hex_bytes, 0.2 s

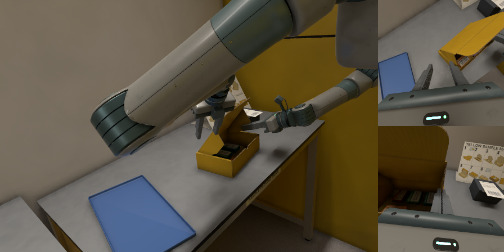R 190 480 1075, -74 35 58, 63 3 78, 2. L 17 380 844, -18 86 48, 94 1 33, 54. Base. Camera 584, -5 38 92, 99 12 0

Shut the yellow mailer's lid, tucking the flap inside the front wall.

800800800800800800FFF9BA82A6EE6A065AA2E8A4800800800
